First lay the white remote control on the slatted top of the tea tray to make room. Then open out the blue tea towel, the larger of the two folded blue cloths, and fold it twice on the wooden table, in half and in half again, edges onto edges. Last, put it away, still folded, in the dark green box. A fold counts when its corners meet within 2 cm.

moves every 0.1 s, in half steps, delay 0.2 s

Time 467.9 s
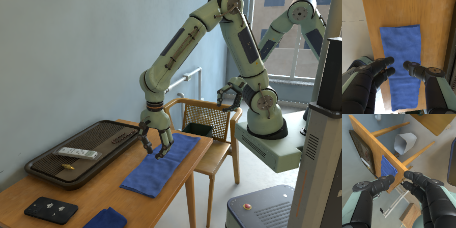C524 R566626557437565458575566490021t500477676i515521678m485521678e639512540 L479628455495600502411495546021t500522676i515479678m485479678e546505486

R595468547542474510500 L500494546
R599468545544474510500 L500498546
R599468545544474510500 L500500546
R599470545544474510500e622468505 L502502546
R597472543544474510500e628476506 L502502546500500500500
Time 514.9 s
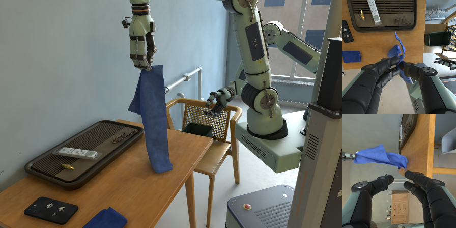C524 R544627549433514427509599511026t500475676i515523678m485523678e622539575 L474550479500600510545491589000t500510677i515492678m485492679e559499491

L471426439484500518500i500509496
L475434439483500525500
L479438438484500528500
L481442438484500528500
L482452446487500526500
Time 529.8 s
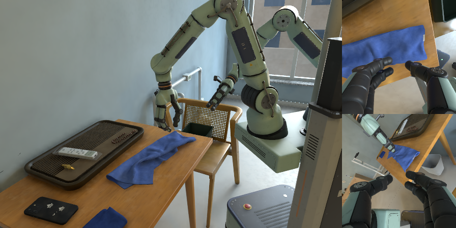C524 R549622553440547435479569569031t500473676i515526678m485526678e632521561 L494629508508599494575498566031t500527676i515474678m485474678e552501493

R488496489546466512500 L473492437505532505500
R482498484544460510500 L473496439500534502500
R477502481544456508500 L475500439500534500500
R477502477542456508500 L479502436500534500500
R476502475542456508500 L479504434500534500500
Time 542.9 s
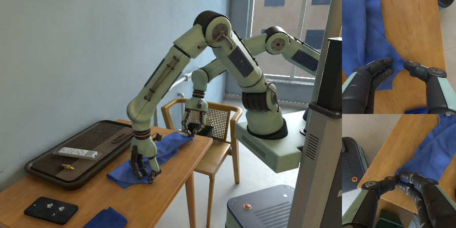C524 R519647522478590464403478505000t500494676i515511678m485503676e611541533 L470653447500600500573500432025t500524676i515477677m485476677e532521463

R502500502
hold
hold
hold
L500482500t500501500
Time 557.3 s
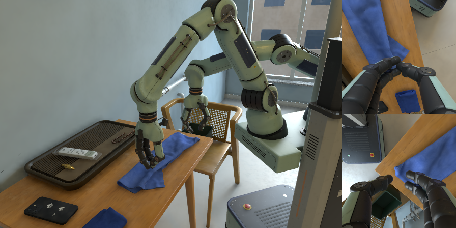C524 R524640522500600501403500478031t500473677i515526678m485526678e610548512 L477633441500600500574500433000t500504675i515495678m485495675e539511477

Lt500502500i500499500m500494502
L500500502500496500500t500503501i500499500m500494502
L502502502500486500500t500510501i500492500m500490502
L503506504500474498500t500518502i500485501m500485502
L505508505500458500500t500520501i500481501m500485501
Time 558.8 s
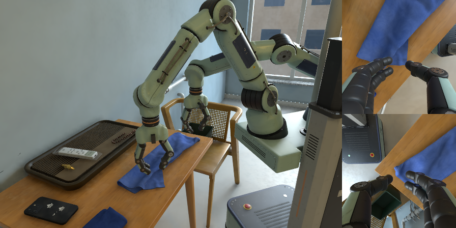C524 R524640522500600501403500478031t500473677i515526678m485526678e610548512 L479639443500600500595500530031t500528676i515474678m485474678e538511477

L505510507500440500500
L505510505500440500500
L505510505500438500500
L503510506500438500500
L505510503498440500500
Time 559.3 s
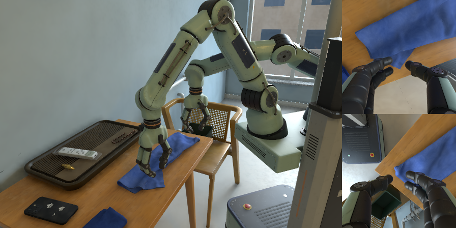C524 R524640522500600501403500478031t500473677i515526678m485526678e610548512 L480641445500600500570499572031t500527676i515474678m485474678e537512478

L505512503500442500500e497502496
L505514505500448500500e497504492
L505520503500462500500
L503526506500478500500
L501534504
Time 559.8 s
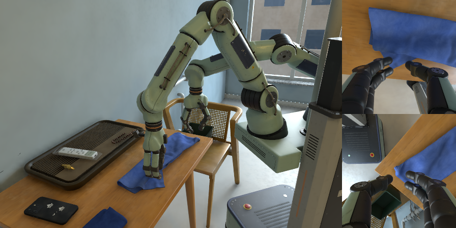C524 R524640522500600501403500478031t500473677i515526678m485526678e610548512 L481645446500600500526499597031t500527676i515474678m485474678e536512477

L500532502
L502520500
hold
hold
hold
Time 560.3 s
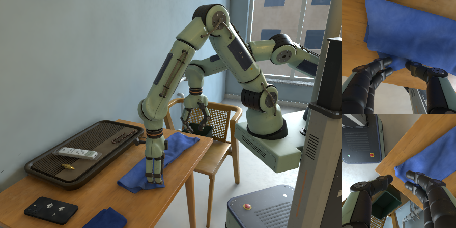C524 R524640522500600501403500478031t500473677i515526678m485526678e610548512 L482651446501600501520499598031t500527676i515474678m485474678e532515475

hold
L500504500
L500508500
L500512500
L500512500
L502512500
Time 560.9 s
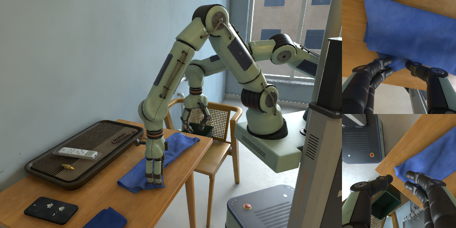C524 R524640522500600501403500478031t500473677i515526678m485526678e610548512 L482652446500600501520499598031t500527676i515474678m485474678e532516475

L500500500i500499500
hold
hold
hold
hold
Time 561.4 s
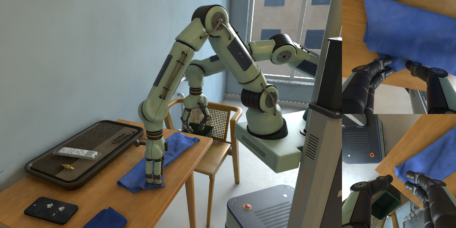C524 R524640522500600501403500478031t500473677i515526678m485526678e610548512 L481653446500600500520500598031t500527676i515475678m485474678e532516475

hold
L502500502t500498500i500502500m500503500
Lt500495500i500505500m500505500
L500502500
L500504500t500495500i500505500m500505500
Lt500495500i500505500m500505500
Lt500495500i500505500m500505500
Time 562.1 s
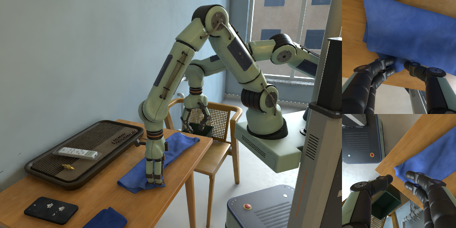C524 R524640522500600501403500478031t500473677i515526678m485526678e610548512 L482653446500600500520500598022t500523676i515479678m485479678e532516475

Lt500495500i500505500m500505500
L500502500t500495500i500505500m500505500
Lt500495500i500505500m500505500
Lt500495500i500505500m500505500
Lt500495500i500505500m500505500
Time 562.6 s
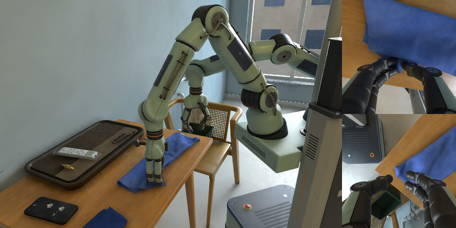C524 R524640522500600501403500478031t500473677i515526678m485526678e610548512 L482653446500600500520499598008t500516677i515486678m485486678e532516475

Lt500495500i500505500m500505500
L500504500t500495500i500505500m500505500
Lt500494500i500505500m500505500
Lt500499499i500506499m500506499
L502504500i500507499m500504499
Lt500491496i500507497m500507497
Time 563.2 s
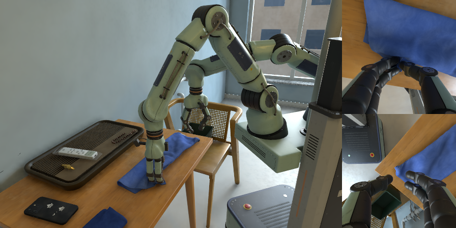C524 R524640522500600501403500478031t500473677i515526678m485526678e610548512 L482652446500600500520499598000t500512678i515492679m485491679e532516475

Lt500482493i500511495m500512495
L500502502t500476489i500515492m500516492
hold
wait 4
Le503502490
hold
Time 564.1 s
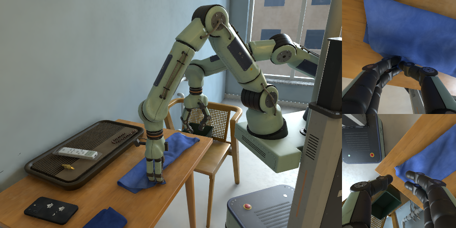C524 R524640522500600501403500478031t500473677i515526678m485526678e610548512 L482653446500600501520499598000t500511677i515493678m485492678e532516475

Le506502485
hold
Le506502485
L502500500
L502484498e513492492
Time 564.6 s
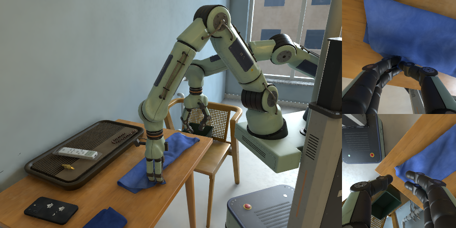C524 R524640522500600501403500478031t500473677i515526678m485526678e610548512 L482653446500600501520499598000t500511677i515493678m485492678e533516473

L501468496e518484501
L501454492500504500500e522482511
L500452488500508500500e522482515
L501448480500514500500
L502444473500518500500
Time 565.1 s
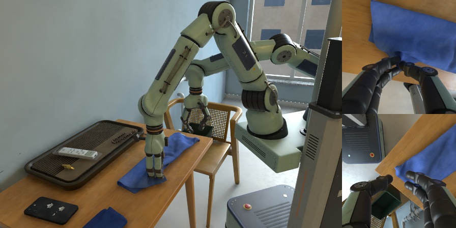C524 R524640522500600501403500478031t500473677i515526678m485526678e610548512 L482645445500600500522500597000t500511677i515493678m485492678e538512473

L502448473500518500500
L501458478500516500500
L500478488500510500500
hold
L500500500
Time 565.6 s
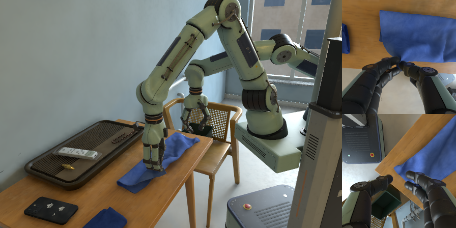C524 R524640522500600501403500478031t500473677i515526678m485526678e610548512 L482634439500600500535500594000t500511677i515493678m485492678e542509476

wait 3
L500498500
R500500500500498500500
R501502494500488500500
R504504485500478500500e502490514
R503504479500468500500
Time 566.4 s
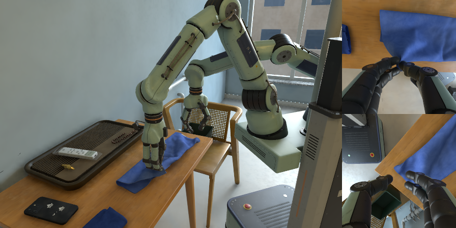C524 R524640522500600501403500476031t500473677i515526678m485526678e610548512 L482633439500600500536500593000t500511677i515493678m485492678e542509476

R503502479500464500500
R505504477500462500500
R505506477500462500500e500492514
R503506477498462500500e499494518
R503504479498464498500e499496518
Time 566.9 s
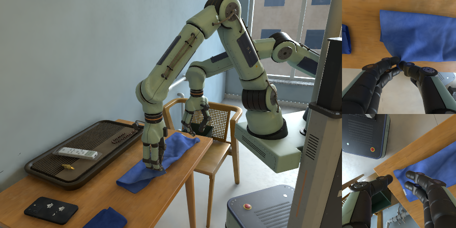C524 R525641517500600501412500452031t500473677i515526678m485526678e610546514 L482633439500600500536500593000t500511677i515493678m485492678e542509476

R503504479500468500500e498496516
R501502482500474500500
R503502490500484500500
R502500498
hold
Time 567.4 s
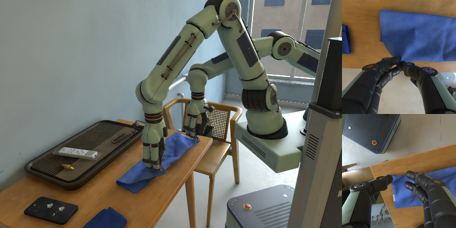C524 R526642511500600500431500428031t500473677i515526678m485526678e610545518 L482633439500600500536500593000t500511677i515493678m485492678e542509476

hold
hold
R500500500500512500500
R500500500500526500500
R498500502500542500500e499502504
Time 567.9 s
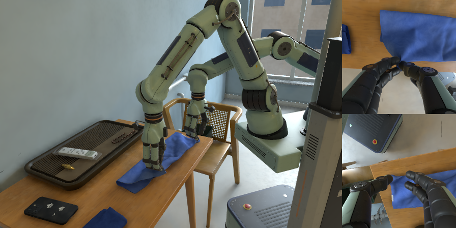C524 R526642511500600500431500428031t500473677i515526678m485526678e610545518 L482633439500600500536500593000t500511677i515493678m485492678e542509476

R498500502500552500500
R499500504500558500500
R498500500500560500500e498502502
R498500500500560500500
R498500502498560500500
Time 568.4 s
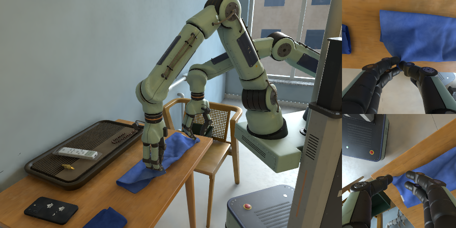C524 R525642511500600500406500466031t500473677i515526678m485526678e610546518 L482633439500600500536500593000t500511677i515493678m485492678e542509476

R500500502500560500500e500502502
R500500502500560500500
R498500502500560500500
R498500502500560500500e498502500
R498502500500560500500
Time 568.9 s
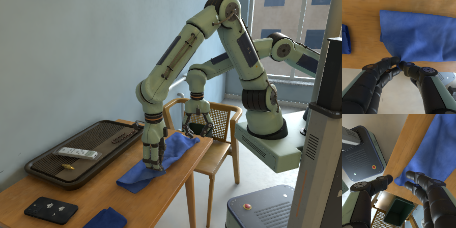C524 R525642512500600500401500514031t500473677i515526678m485526678e610547518 L482633439500600500536500593000t500511677i515493678m485492678e542509476

R498502502500560500500e501500504
R498502500500562500500
R498500502500562500500e500502500
R498502502500560500500e498502502
R498500502500560500500
